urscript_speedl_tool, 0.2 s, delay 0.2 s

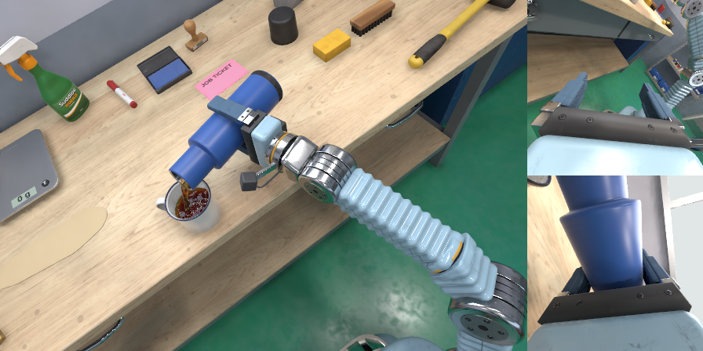R -164 465 388, -81 0 59, 4 -100 5, 78. L -300 639 -87, 39 36 85, 88 -43 -22, 94. Camera 1487, -16 86 49, 98 18 0

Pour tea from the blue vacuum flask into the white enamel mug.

speedl(in_tool([-0.013, -0.037, -0.001, 0.00, 0.00, 0.48]), a=5) # right
rq_move(103) # right
speedl(in_tool([0.000, 0.000, 0.000, 0.00, 0.00, 0.00]), a=5) # left
rq_move(0) # left
